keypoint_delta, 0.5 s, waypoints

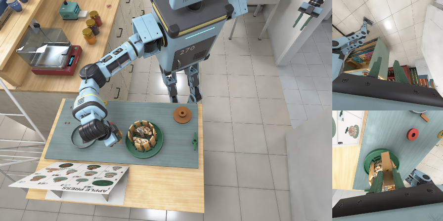R -271 843 301, 17 96 24, -56 -11 82, 27. L 769 802 964, -31 88 -37, 75 -2 -66, 34. Base. Camera 1051, -4 89 45, 100 4 0

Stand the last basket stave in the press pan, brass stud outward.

R509564463539471551565481504 L501500501498499498498499498 B500500500
